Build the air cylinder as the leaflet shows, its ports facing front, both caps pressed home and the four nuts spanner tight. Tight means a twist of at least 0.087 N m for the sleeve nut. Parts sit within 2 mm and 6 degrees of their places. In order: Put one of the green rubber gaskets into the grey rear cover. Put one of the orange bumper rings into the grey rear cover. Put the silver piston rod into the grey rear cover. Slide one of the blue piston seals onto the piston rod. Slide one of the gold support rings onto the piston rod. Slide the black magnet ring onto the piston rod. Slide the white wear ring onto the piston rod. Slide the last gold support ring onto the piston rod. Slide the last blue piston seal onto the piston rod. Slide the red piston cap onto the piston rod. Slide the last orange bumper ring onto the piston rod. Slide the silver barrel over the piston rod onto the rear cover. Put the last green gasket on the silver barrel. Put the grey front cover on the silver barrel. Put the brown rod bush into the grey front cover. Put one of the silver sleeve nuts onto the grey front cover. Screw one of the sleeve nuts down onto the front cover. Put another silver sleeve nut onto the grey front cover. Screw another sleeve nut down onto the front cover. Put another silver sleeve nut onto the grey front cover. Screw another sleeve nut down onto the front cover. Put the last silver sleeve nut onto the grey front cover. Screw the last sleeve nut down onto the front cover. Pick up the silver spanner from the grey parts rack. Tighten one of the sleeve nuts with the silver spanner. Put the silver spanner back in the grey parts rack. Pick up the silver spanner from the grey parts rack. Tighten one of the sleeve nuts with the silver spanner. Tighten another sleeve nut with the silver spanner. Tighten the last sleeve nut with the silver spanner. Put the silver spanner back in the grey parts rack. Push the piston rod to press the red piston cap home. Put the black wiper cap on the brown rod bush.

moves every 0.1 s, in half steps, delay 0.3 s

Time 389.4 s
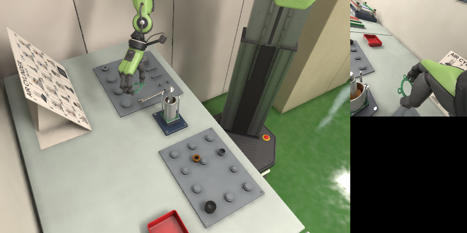C551 R469681427509599489447495416048t515514624i524577625m506578625r490541563e481579499

R537468471495470509500
R535466473493472510500
R535468475493472510500
R533468478495472512500
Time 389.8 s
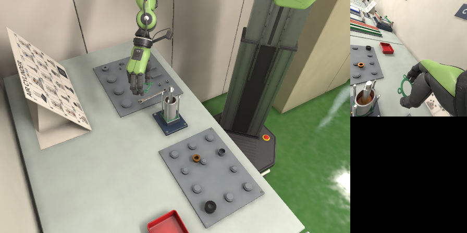C551 R478674419505599487469489405048t515514624i524577625m506578625r490541563e481576499

R533470481495472514500
R532472483494474516500
R530474484494474516500
R529478489495474514500
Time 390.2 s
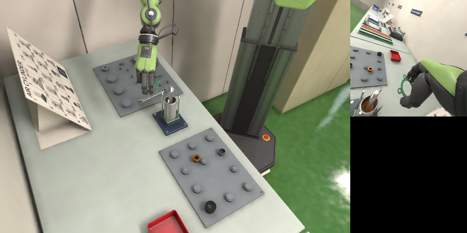C551 R484667414499599484491484402048t515514624i524577625m506578625r490541563e482573499

R528484493497474516500
R528492498497474516500
R530496503498474517500
R527500506498476517500
